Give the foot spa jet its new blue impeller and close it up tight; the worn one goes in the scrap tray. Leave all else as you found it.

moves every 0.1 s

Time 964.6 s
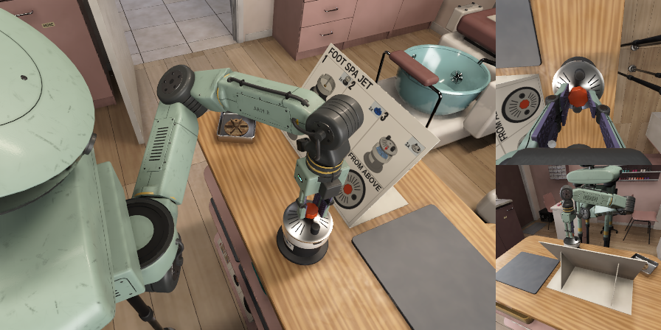C549 R535644345500600500403500477032e466608398

R500500500500564500500e499499500
R500500501500563500500e500501500
R500500500500564500500e499499500
R500500500500564500500e500500500
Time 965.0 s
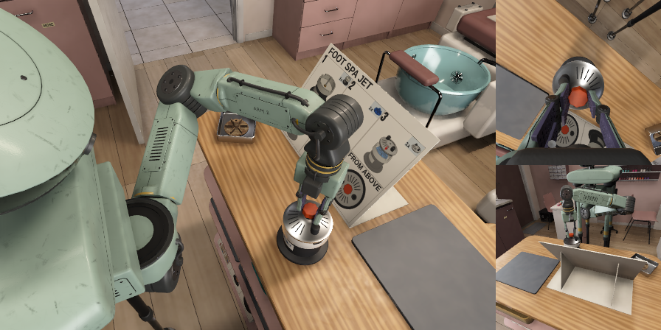C549 R534644346500600500421500561032e465608398

R500500500500563500500e500500500
R500500500500564500500e501502501
R500500500500562500500e499499500
R500500500500552500500e501501500
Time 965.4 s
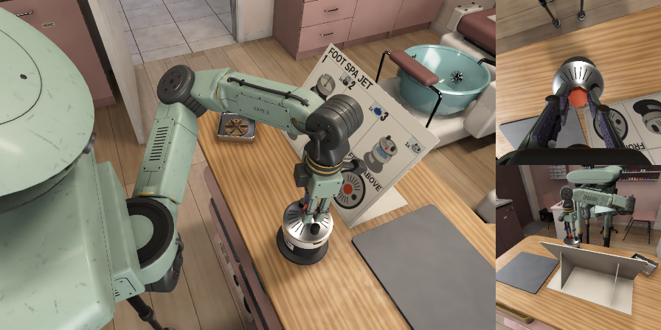C549 R534644346500600500496500600032e465609398

R500500500500539500500
R500500500500521500500
R500500499500508500500
hold
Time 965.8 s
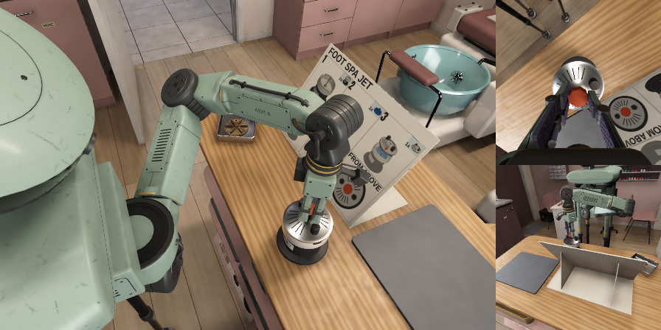C549 R534644346500600500522500597032e467611399

hold
R500500500500487500515e494491498
R500500500500473500509
R500500500500456500500e485475493
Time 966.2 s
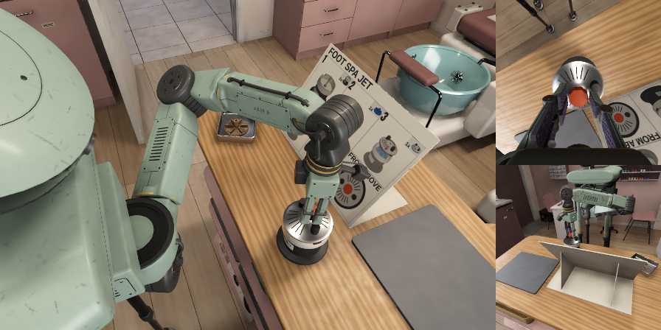C549 R534644346500600500498500600041e465608398

R500500500500444500500e482468489
R500500500500438500500e487476491
R500500500500437500500e493487495
R500500500500436500500e497495498
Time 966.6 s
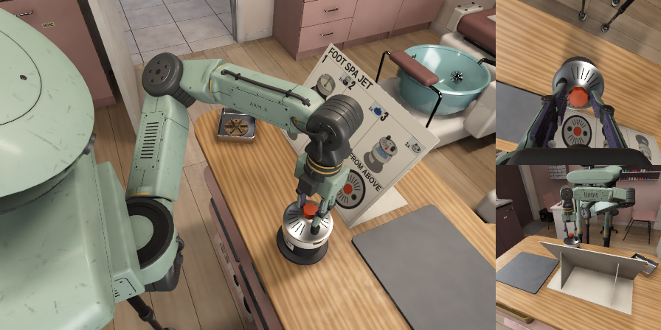C549 R535644346500600500423500563041e460599394

R500500500500437500500e499500500
R500500500500436500500e501504502
R500500500500436500500e501502501
R500500500500436500500e500501501
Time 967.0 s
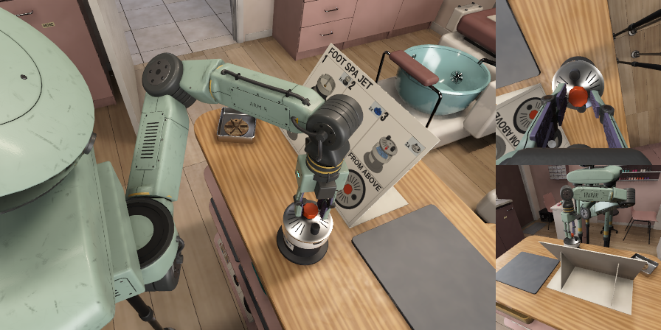C549 R534644346500600500400500490041e460599394

R500500500500436500500e498497499
R500500500500436500500e499498499
R500500500500436500500e501501500
R500500500500436500500e503505502
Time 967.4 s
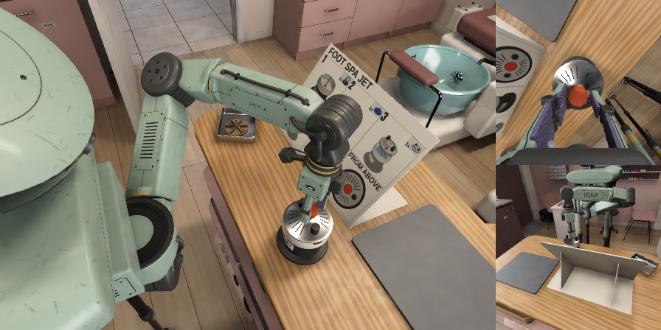C549 R534644346500600500445500416041e460599394

R500500500500436500500e500500500
R500500500500437500500e499498499
R500500500500437500500e499498499
R500500500500437500500e500500500
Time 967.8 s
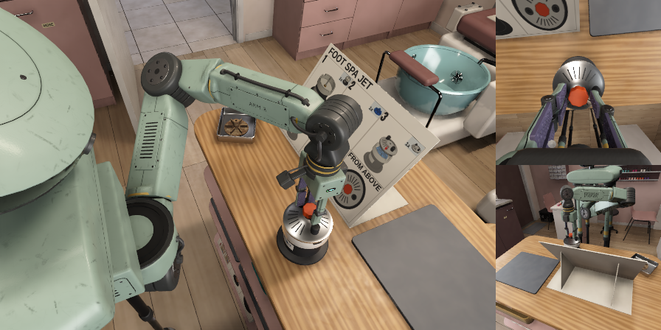C549 R534644346500600500541500409041e460599394

R500500500500436500500e501502501
R500500500500435500500e502503501
R500500500500436500500e499498499
R500500500500437500500e499498499
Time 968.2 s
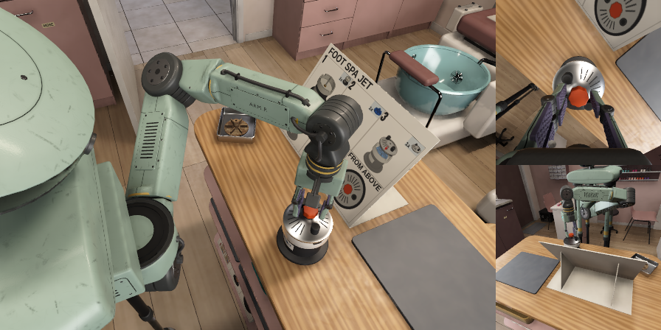C549 R534644346500600500594500466041e460599394

R500499500500439500500e501502501
R501500500500449500500e500500500
R501500500500465500482
R500500500500491500500
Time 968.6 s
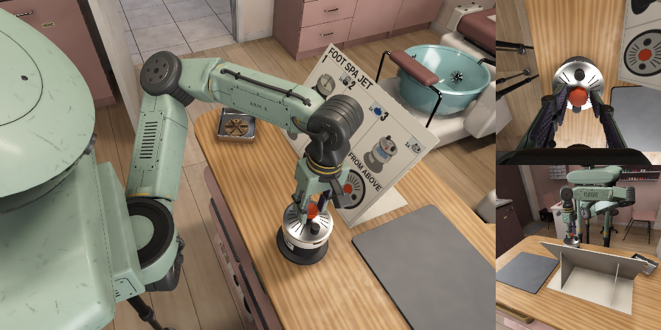C549 R535644346500600500593500538038e460598394

R499499500500516500500
R500501500500539500500
R499501500500553500500
R500501500500559500500e513524508
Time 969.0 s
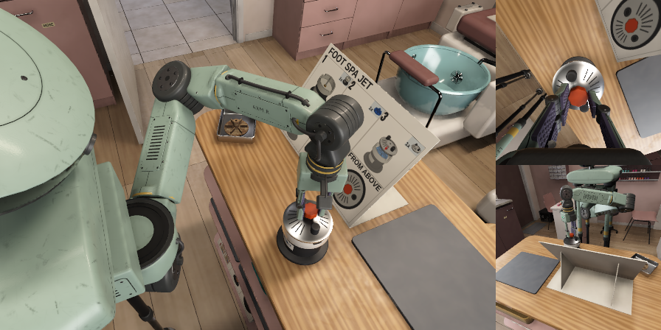C549 R535644346500600500598500482032e464605397

R500501500499560500500e507513504
R500501500500561500500e501503501
R500501500500559500500e499499500
R500501500500560500500e500502501
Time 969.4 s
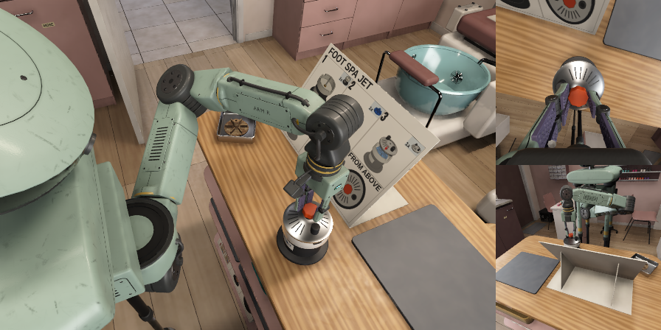C549 R535644346500600500561500421032e465608398

R500501500500561500500e500501501
R500501500500560500500e498497499
R500501500500559500500e497496499
R500501500500560500500e500501500
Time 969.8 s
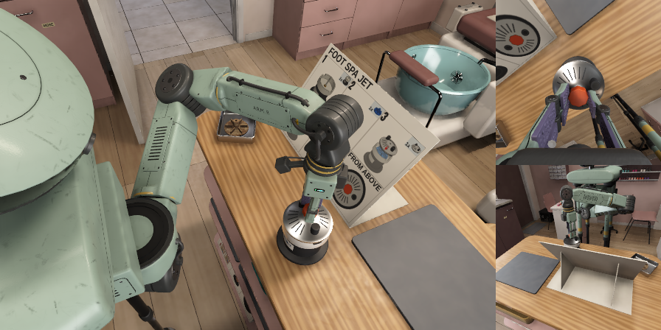C549 R535644346500600500481500402032e465607398

R500501500500560500500e501503501
R500501500500560500500e500500500
R500501500500561500500e500501500
R500501500500560500500e501503501
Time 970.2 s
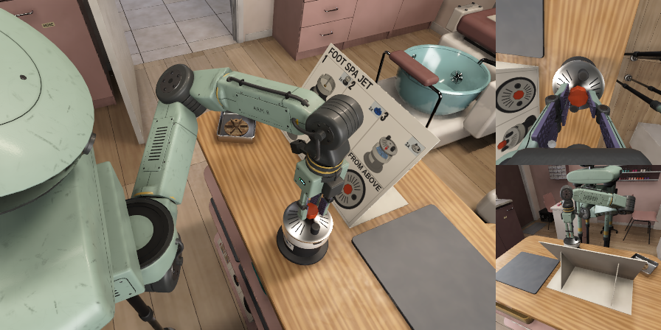C549 R534644346500600500409500459032e465608398

R500501500500560500500e500500500
R500501500500560500500e499499500
R500501500500559500500e501503501
R500501500500555500500e500501500
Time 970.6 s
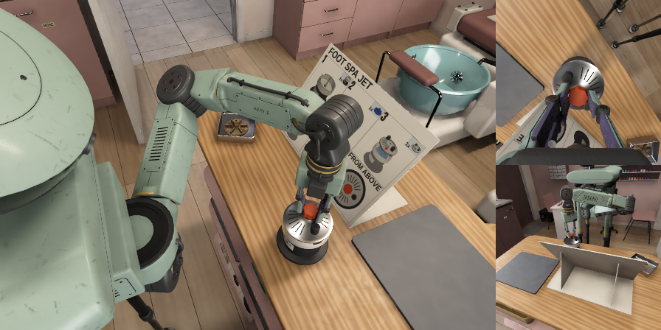C549 R535644346500600500409500541032e465608398

R500501500500551500500e501501500
R500501500500542500500e497496499
R500501500500536500500e499499500
R500501500500526500500
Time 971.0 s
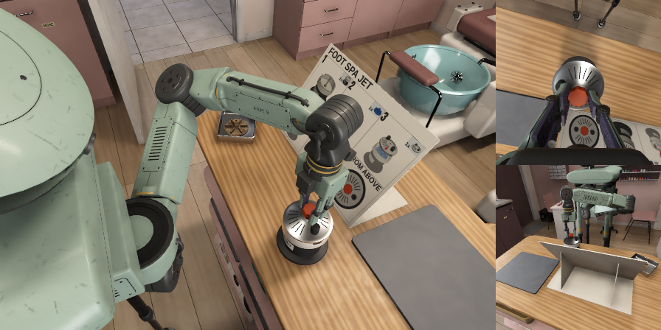C549 R535644346500600500444500583032e465608398

R500501500500519500500
R500501500500511500500
hold
hold
